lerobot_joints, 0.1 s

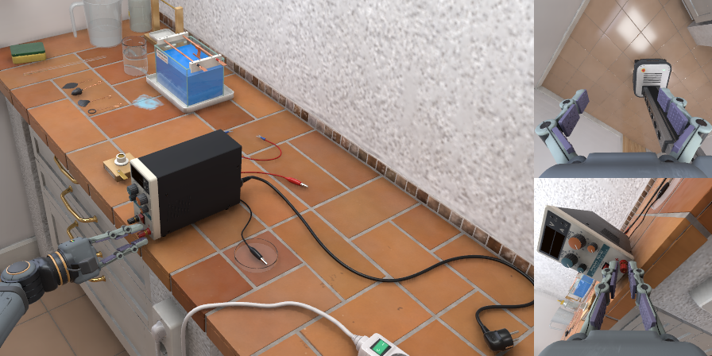R joints -24 5 105 -94 -47 161, 450 -399 25, 71 -71 0, -38 -38 -85, 17. L joints -2 134 119 129 -69 22, 402 338 267, 0 0 -100, 0 -100 0, 106. Torso joints 729. Camera -479 -742 908, 80 7 -60, 13 -99 5
{"right_j1.pos": -24.4, "right_j2.pos": 5.1, "right_j3.pos": 104.9, "right_j4.pos": -94.1, "right_j5.pos": -47.0, "right_j6.pos": 160.8, "right_grip.pos": 16, "left_j1.pos": -2.1, "left_j2.pos": 134.1, "left_j3.pos": 118.8, "left_j4.pos": 129.5, "left_j5.pos": -68.6, "left_j6.pos": 21.9, "left_grip.pos": 100, "t1.pos": 728.6}

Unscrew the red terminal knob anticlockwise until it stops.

{"right_j1.pos": -24.4, "right_j2.pos": 5.1, "right_j3.pos": 104.4, "right_j4.pos": -95.0, "right_j5.pos": -47.1, "right_j6.pos": 161.9, "right_grip.pos": 9, "left_j1.pos": -2.1, "left_j2.pos": 134.1, "left_j3.pos": 118.8, "left_j4.pos": 129.5, "left_j5.pos": -68.5, "left_j6.pos": 21.9, "left_grip.pos": 100, "t1.pos": 728.6}
